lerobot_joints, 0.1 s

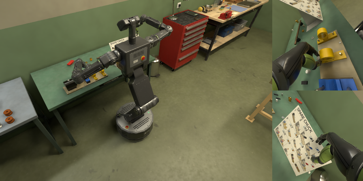R joints 104 85 -81 119 98 -72 7, 404 -319 1153, 1 0 -100, 87 50 1, 56, tips 15 11 125, 24 82 126, 7 82 125, -10 40 66, -22 39 59. L joints 26 70 -39 105 100 -60 -58, 390 292 895, 1 0 -100, -26 97 -1, 5, tips 16 -34 124, 16 -62 125, 6 -45 63, -10 -43 56, -22 -41 51. Torso joints 475. Base. Camera -975 762 1980, 55 -44 -71, -63 -78 0
{"right_j1.pos": 104.0, "right_j2.pos": 84.8, "right_j3.pos": -80.9, "right_j4.pos": 119.3, "right_j5.pos": 98.4, "right_j6.pos": -72.2, "right_j7.pos": 6.7, "right_grip.pos": 59, "right_thumb_x.pos": 14.9, "right_thumb_y.pos": 10.8, "right_thumb_z.pos": 124.6, "right_index_x.pos": 24.0, "right_index_y.pos": 82.1, "right_index_z.pos": 125.6, "right_middle_x.pos": 6.5, "right_middle_y.pos": 82.0, "right_middle_z.pos": 125.3, "right_ring_x.pos": -9.8, "right_ring_y.pos": 39.9, "right_ring_z.pos": 65.9, "right_little_x.pos": -21.6, "right_little_y.pos": 39.5, "right_little_z.pos": 59.2, "left_j1.pos": 25.8, "left_j2.pos": 69.8, "left_j3.pos": -39.2, "left_j4.pos": 104.6, "left_j5.pos": 100.5, "left_j6.pos": -60.3, "left_j7.pos": -58.4, "left_grip.pos": 5, "left_thumb_x.pos": 15.9, "left_thumb_y.pos": -34.0, "left_thumb_z.pos": 123.9, "left_index_x.pos": 15.9, "left_index_y.pos": -61.9, "left_index_z.pos": 125.2, "left_middle_x.pos": 6.4, "left_middle_y.pos": -45.3, "left_middle_z.pos": 62.6, "left_ring_x.pos": -10.1, "left_ring_y.pos": -42.6, "left_ring_z.pos": 55.8, "left_little_x.pos": -21.7, "left_little_y.pos": -41.5, "left_little_z.pos": 50.8, "t1.pos": 474.6, "forward.pos": 0.0, "left.pos": 0.0, "turn_left.pos": 0.0}

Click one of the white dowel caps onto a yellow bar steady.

{"right_j1.pos": 104.0, "right_j2.pos": 84.9, "right_j3.pos": -80.9, "right_j4.pos": 119.3, "right_j5.pos": 98.4, "right_j6.pos": -72.2, "right_j7.pos": 6.7, "right_grip.pos": 59, "right_thumb_x.pos": 15.3, "right_thumb_y.pos": 10.4, "right_thumb_z.pos": 124.6, "right_index_x.pos": 24.0, "right_index_y.pos": 82.2, "right_index_z.pos": 125.7, "right_middle_x.pos": 6.5, "right_middle_y.pos": 82.2, "right_middle_z.pos": 125.3, "right_ring_x.pos": -9.8, "right_ring_y.pos": 40.0, "right_ring_z.pos": 66.0, "right_little_x.pos": -21.5, "right_little_y.pos": 39.5, "right_little_z.pos": 59.2, "left_j1.pos": 25.8, "left_j2.pos": 69.8, "left_j3.pos": -39.2, "left_j4.pos": 104.6, "left_j5.pos": 100.5, "left_j6.pos": -60.3, "left_j7.pos": -58.4, "left_grip.pos": 6, "left_thumb_x.pos": 15.9, "left_thumb_y.pos": -32.0, "left_thumb_z.pos": 123.9, "left_index_x.pos": 15.9, "left_index_y.pos": -63.9, "left_index_z.pos": 125.2, "left_middle_x.pos": 6.4, "left_middle_y.pos": -45.3, "left_middle_z.pos": 62.5, "left_ring_x.pos": -10.6, "left_ring_y.pos": -42.1, "left_ring_z.pos": 56.3, "left_little_x.pos": -21.3, "left_little_y.pos": -41.4, "left_little_z.pos": 50.8, "t1.pos": 474.6, "forward.pos": 0.1, "left.pos": 0.0, "turn_left.pos": 0.0}
